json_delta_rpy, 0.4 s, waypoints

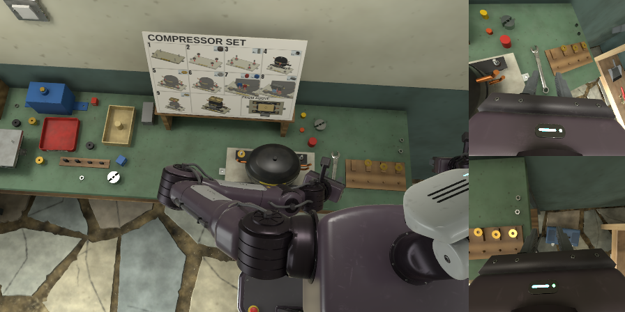R 418 -356 100, 41 -4 -91, 1 -100 5, 38. L 344 -10 116, 49 -46 -74, -44 -87 24, 34. Base. Camera -15 275 1339, 32 2 -95, 5 -100 0

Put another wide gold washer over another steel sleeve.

{"right": {"position": {"x": 0.2, "y": -0.7, "z": -0.3}}, "left": {"position": {"x": 82.2, "y": -128.2, "z": -47.9}, "rotation": {"roll": 12.2, "pitch": -2.0, "yaw": 23.7}}, "base": {"forward": -0.1, "left": 0.0, "turn_left": 0.0}}
